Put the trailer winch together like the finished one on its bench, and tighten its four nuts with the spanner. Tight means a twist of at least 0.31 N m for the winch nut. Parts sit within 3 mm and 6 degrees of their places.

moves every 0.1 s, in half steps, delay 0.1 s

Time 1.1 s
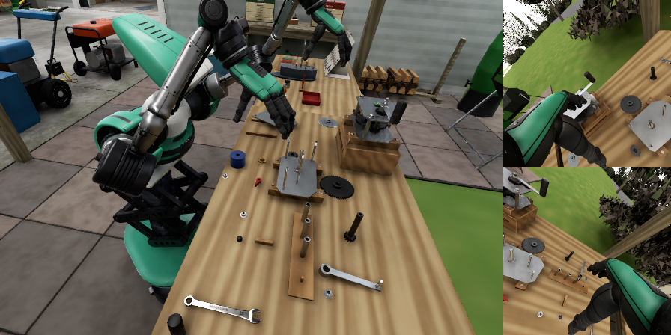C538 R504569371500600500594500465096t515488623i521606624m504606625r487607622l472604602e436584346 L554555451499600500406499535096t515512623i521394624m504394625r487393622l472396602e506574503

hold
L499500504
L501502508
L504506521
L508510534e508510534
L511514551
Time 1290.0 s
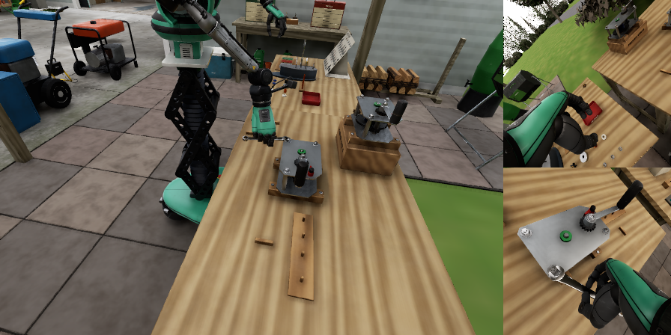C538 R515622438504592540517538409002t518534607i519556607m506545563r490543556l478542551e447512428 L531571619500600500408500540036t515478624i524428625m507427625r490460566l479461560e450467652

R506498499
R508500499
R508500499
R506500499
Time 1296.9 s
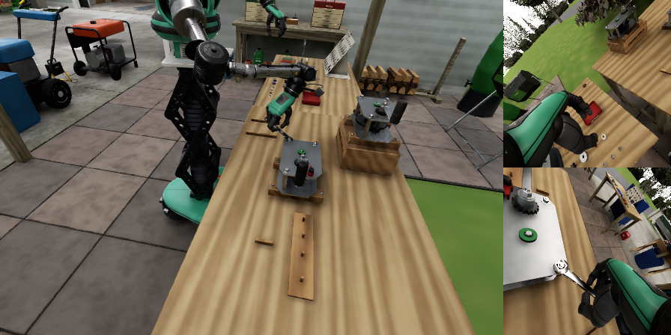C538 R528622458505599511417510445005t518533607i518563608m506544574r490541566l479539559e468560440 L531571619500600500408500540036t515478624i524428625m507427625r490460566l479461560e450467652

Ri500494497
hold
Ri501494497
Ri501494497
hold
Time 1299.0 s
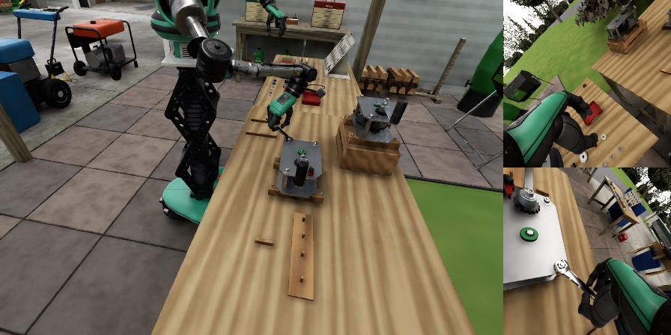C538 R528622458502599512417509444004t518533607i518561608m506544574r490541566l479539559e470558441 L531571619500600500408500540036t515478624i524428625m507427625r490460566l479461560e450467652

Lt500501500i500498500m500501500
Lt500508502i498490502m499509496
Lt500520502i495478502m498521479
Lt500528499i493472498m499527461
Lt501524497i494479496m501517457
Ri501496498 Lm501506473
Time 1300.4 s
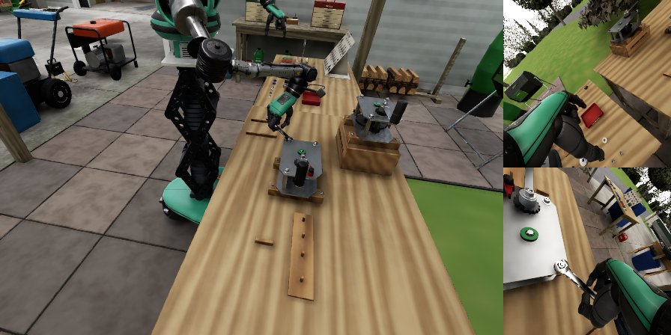C538 R528622458502599512417509444004t518533607i518561608m506544574r490541566l479539559e471558441 L533570620504600495408506538052t515499624i515407625m506456574r490460566l479461560e449470656

L521498510483494491500t500487500i500512500
R504500503 L521500510484494489500t500494500i500503500
L520500512484494489500t501486499i501511499m500500498r500500498l500500498
L520502512483492491500t500498500i500504500m501500500r500501500l501500500
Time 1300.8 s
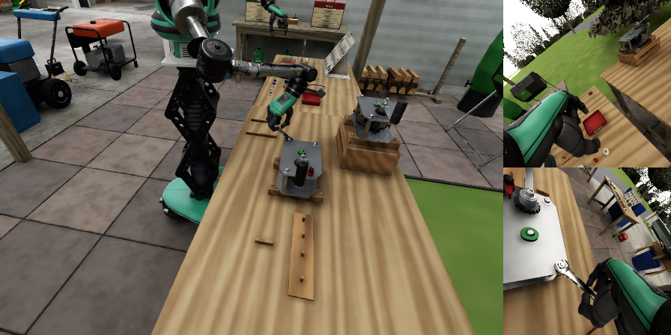C538 R528622458503599512417509444004t518533607i518561608m506544574r490541566l479539559e471558441 L537570621511598484407516533034t515487624i515419625m506456574r490460566l479461560e447478665

L522504512483492491500t500501500i500501500m500500501r500500501
L522506512484490489500t499502500i499498500r500500501l500500501
L522506514484490489500
L522508514483490491500t500499500e488556534
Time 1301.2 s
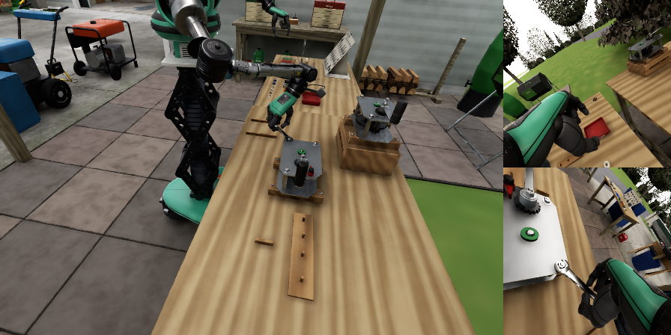C538 R528622458502599512417509444004t518533607i518561608m506544574r490541566l479539559e471558441 L541570623518595475407525526030t515484624i515423625m506456574r490460566l479461560e446484670

Ri501495497e504498499 L520510514481490490500
L520514514481488490500
L520514512483488491500
L519522510483486493500
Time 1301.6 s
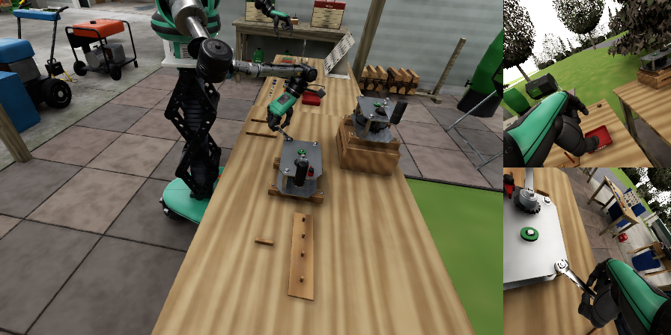C538 R528622458502599512417509444004t518533607i518561608m506544574r490541566l479539559e471557440 L546572625528589464407535514029t515484624i515423625m506456575r490460566l479461560e444499678

L517524507483486493500
L516526503483486495500e496566520
L514526501483488495500
L513530496484488497500
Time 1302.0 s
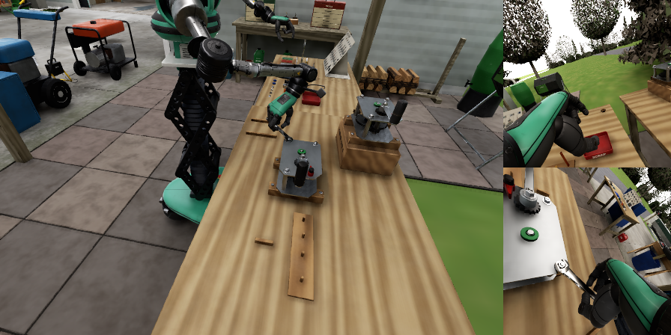C538 R528622458502599512417509444004t518533607i518561608m506544574r490541566l479539559e471557440 L549576626535583457408540502029t515484624i515423625m506456575r490460566l479461560e443509681

R504500503 L512534492484486497500
L511536486484486499500
L510536479484488501500
L509536473484488501500
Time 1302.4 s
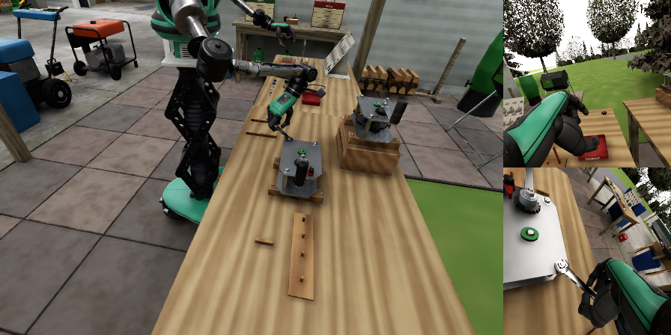C538 R528622458502599512417509444004t518533607i518561608m506544574r490541566l479539559e471557440 L552582624541577451409541489029t515484624i515423625m506456575r490460566l479461560e444522683

L508538469486488501500
L505538460485490503500e496596489
L502536454487492506500
Ri500496498 L500538445486492508500
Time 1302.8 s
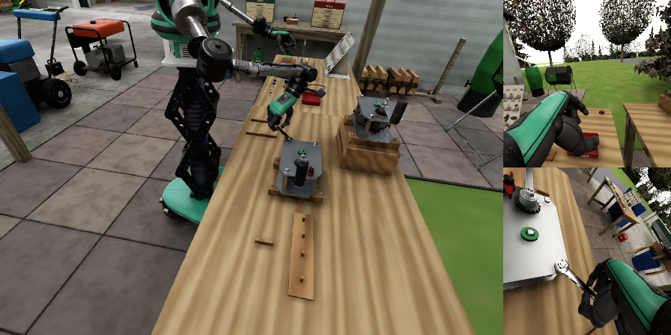C538 R528622458502599512417509444004t518533607i518561608m506544574r490541566l479539559e471558440 L554591616543572445410537476029t515484624i515423625m506456575r490460566l479461560e444544681

L499534437487494506500
L497534428486494508500
L496532424488496508500
L495530418488498508500
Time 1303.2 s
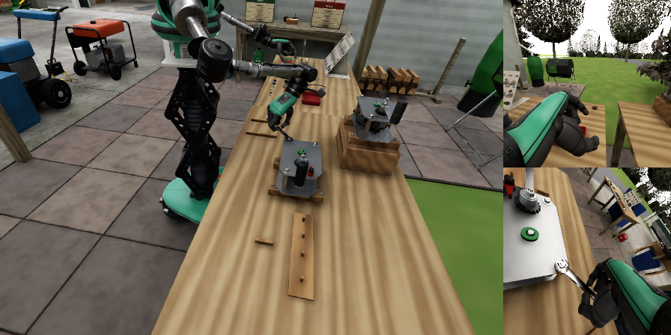C538 R528622458502599512417508444004t518533607i518561608m506544574r490541566l479539559e471558440 L553597604543569441410530470029t515484624i515423625m506456575r490460566l479461560e445556677

L492530413488500510500
R506500503 L489526406490500510500e525560454
L487522402490502510500
L484518399490504508500
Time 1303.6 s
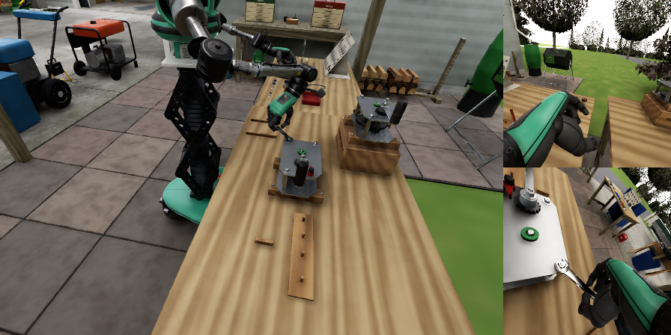C538 R528622458502599512417508444004t518533607i518561608m506544574r490541566l479539559e471558440 L551603586538567436408522467029t515484624i515423625m506456575r490460566l479461560e450570669

R502500500 L480518397490506508500
L479516392492506509500e524552437
R504500503 L479514390492506509500
L477512392492508509500
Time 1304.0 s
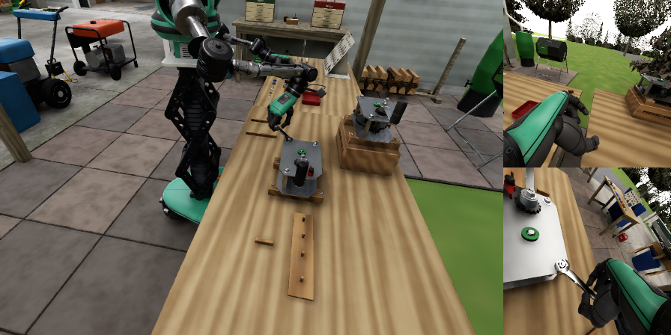C538 R528622458503599512417509444004t518533607i518561608m506544574r490541566l479539559e471557440 L547607564532565431406514469029t515484624i515423625m506456575r490460566l479461560e454581656

Ri501495497 L474510396492510509500e522536435
L472508397493510507500
L472506399493510507500e520526435
L472504399495512507500
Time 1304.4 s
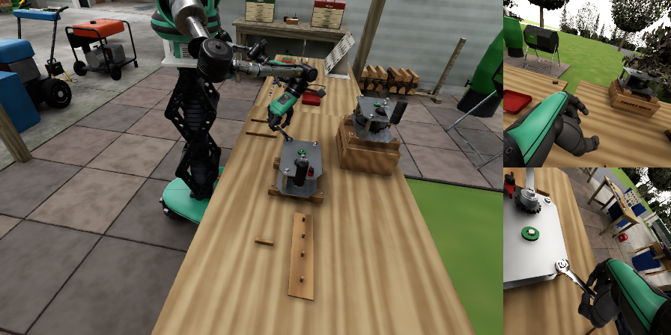C538 R528622458502599512417508444004t518533607i518561608m506544574r490541566l479539559e471558441 L541609539523562425403506475029t515484624i515423625m506456575r490460566l479461560e459591639

L471504403495512505500
L470504407495512505500e514516437
L470502411495512503500
L469498415495512503500e514506446
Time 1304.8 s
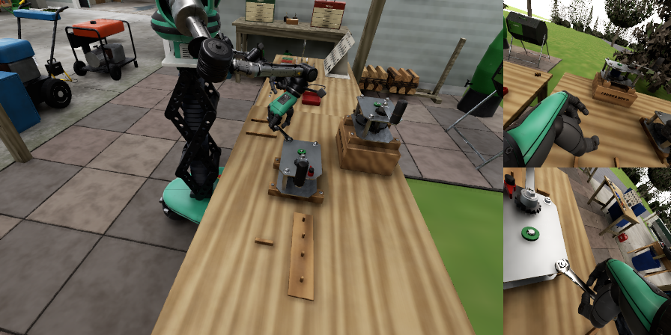C538 R528622458502599512417509444004t518533607i518561608m506544574r490541566l479539559e471558441 L534610519514560421401502484029t515484624i515423625m506456575r490460566l479461560e462594626

Ri501495498 L468498421495512503500e519500455
L469498427496510501500
L470498433496510501500e512502459
Ri501494497 L469496435496512501500
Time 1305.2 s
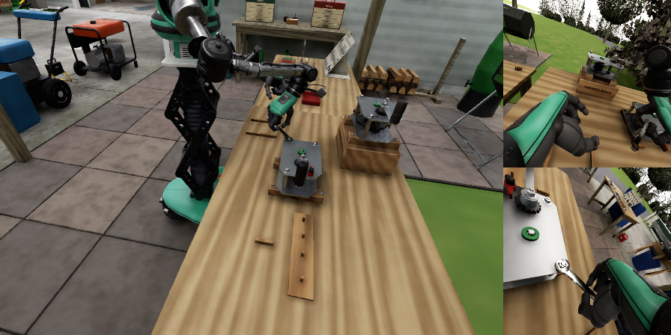C538 R529622458502599512417509444004t518533607i518561608m506544574r490541566l479539559e471557441 L528610504508558419400500491029t515484624i515423625m506456575r490460566l479461560e465594618

L472496440498512502500
L478496455498508500500
L488496477
hold
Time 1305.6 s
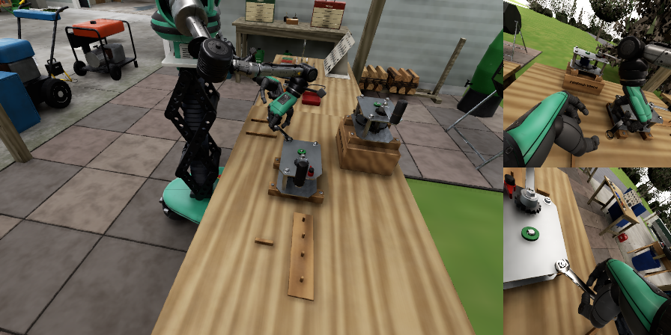C538 R528622458502599512417509444004t518533607i518561608m506544574r490541566l479539559e471558441 L522609492501556417400499498029t515484624i515423625m506456575r490460566l479461560e466595610

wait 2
L502500502
hold
L501502504
hold
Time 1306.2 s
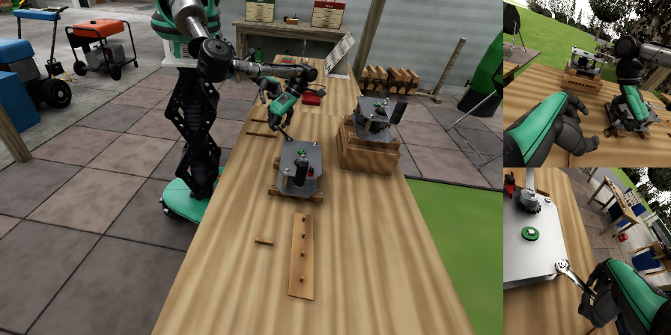C538 R528622458502599512417509444004t518533607i518561608m506544574r490541566l479539559e471558441 L522609491501556417400500498029t515484624i515423625m506456575r490460566l479461560e466595610

hold
hold
L500500498
L501502496500502500500
L499506492t500495500i500505500m500500499r500500499l500500499
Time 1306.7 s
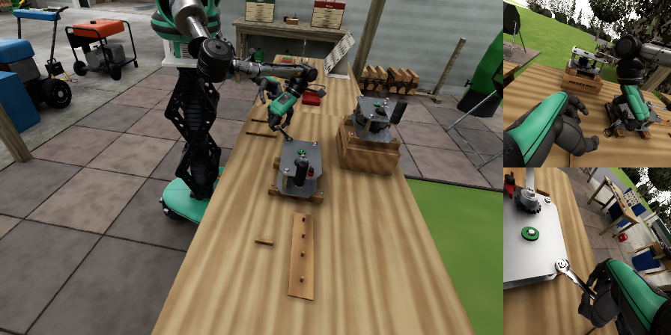C538 R528622458502599512417509444004t518533607i518561608m506544574r490541566l479539559e471558441 L522609492501556417400500498029t515484624i515423625m506456575r490460566l479461560e465595610

L499508486500504500500t500498500i500501500r500499500
L497512481500506502500t500492499i501507499r500500499
L498514477500506500500t500501500i500500501m500500501r500500501
L496518475500506500500l500500501
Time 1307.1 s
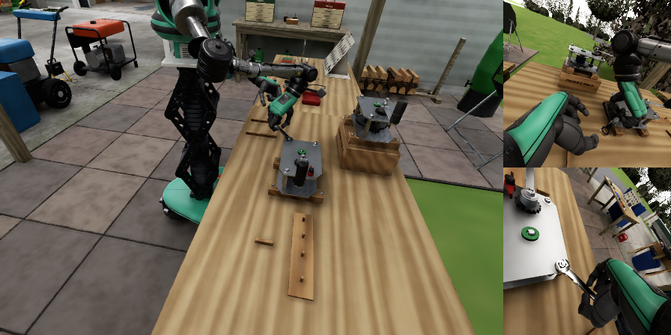C538 R528622458502599512417509444004t518533607i518561608m506544574r490541566l479539559e471558441 L521611488498556417400499502021t515478624i516428625m506456574r490460566l479461559e467594607

Ri501495498 L497518473500506500500t500501500i500499500e513492482
L497518471500506500500t500500501
L499518471500506500500t500498501i500502500
L497518473t500495499i500506499m500500499r500500499l501500499e510494479
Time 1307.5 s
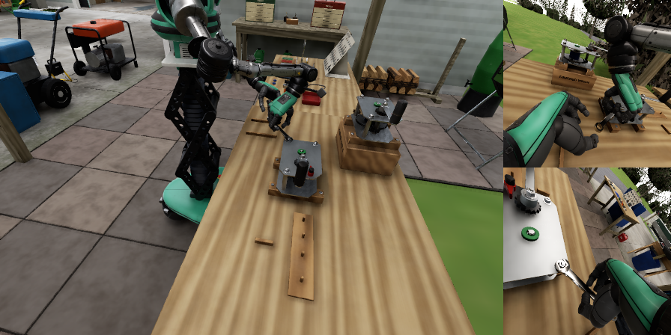C538 R529622458502599512417509444004t518533607i518561608m506544574r490541566l479539559e471557441 L520614483495556417400500505024t515480624i516427625m506456575r490460567l478461560e468593604

L498514475t500498499i500501500m500500499e517490483
L500512480m501500500
L499512484m500500501e515490486
L500508490t500495500i500505500m500500499
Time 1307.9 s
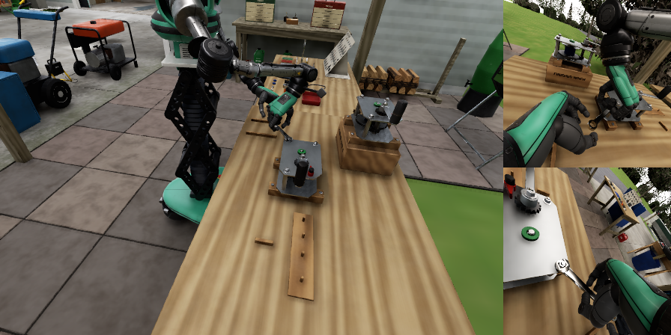C538 R529622458502599512417509444004t518533607i518561608m506544574r490541566l479539559e471557441 L520618478494556417400500507020t515477624i516429625m506456574r490460566l479461559e471592600

Ri501495497 L501502494t500500501i500501500m499500500l500500501e515492497
Lt500493499i500507499m500500499l500499500
Ri500496497 L502500500t500503500i499498500m500500501l500500501
Lt500503500
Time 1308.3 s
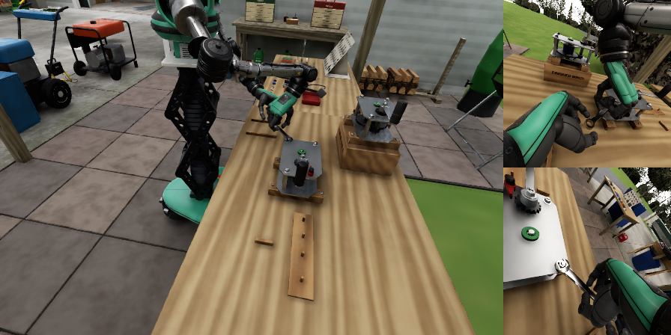C538 R529622458502599512417509444004t518533607i518561608m506544574r490541566l479539559e471557441 L520619476494556417400500507014t515474624i516433625m506457573r490460566l479461559e473590599

hold
hold
R504498503
hold
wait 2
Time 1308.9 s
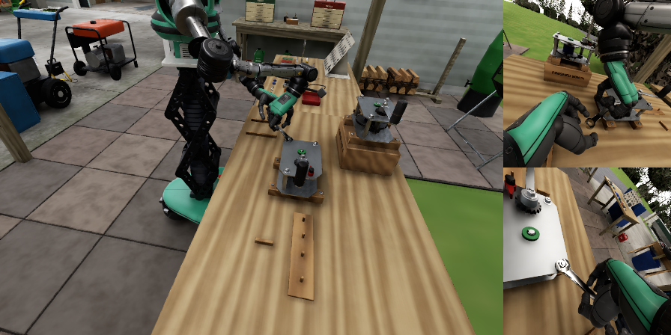C538 R529622458502599512417509444004t518533607i518561608m506544574r490541566l479539559e471557441 L520619476494556418400500507020t515478624i515429625m506457574r490460566l479461560e473590599

L500498500t500498500i500501500
R504500503 L502496500t501494499i501506499m500500499r500500499l500500499e511494504
Lt500496500i500504500m500499500r500500501
Lt500496499i500504499m500500499r500500499
Ri501495498 Lt499501501i499499501m500500501r500500501
Lt500499500i500502500m500501500r499500500
Lt500492498i501509498m500500498r500500498l500499498
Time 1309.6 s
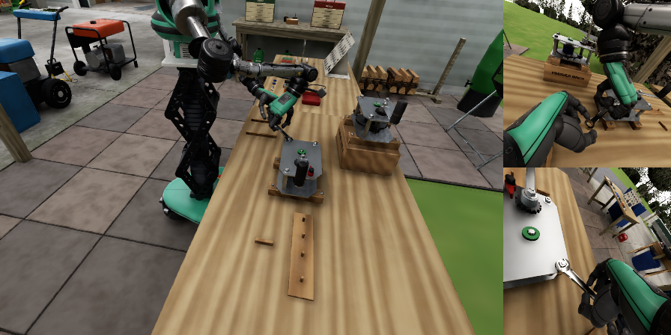C538 R529622458502599512417509444004t518533607i518561608m506544574r490541566l479539559e471558441 L520619476494556417400500507014t515473624i515433625m506457574r490460566l479461559e475589599

Ri501494497 Lt500499500i500502500m500499500r500499500l500500501
Lt500495499i500505499m500500499r500500499l500500499
Lt501490498i502511497m500500497r500500497l500500498
Lt501486496i502514495r500500497l501500497
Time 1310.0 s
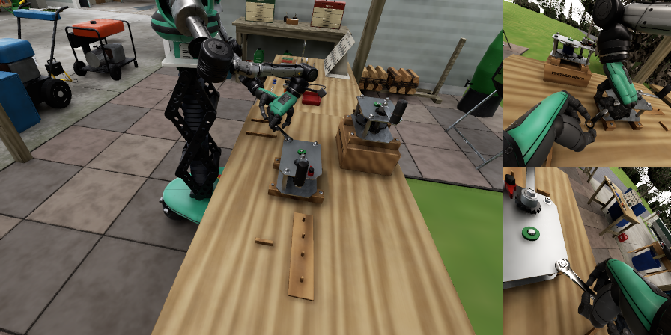C538 R529622458502599512417509444004t518533607i518561608m506544574r490541566l479539559e471558441 L520619476494556418400500507008t515470623i515436625m506456573r490460565l479461558e475589599

Lm500500497r500500497l501499497
Lt501486496i502514495m500500497r500500497
Li502514496m500500497l500500498
Lm500500497r500499497l500500498
Lt500492498i501509498m500500497l500500498
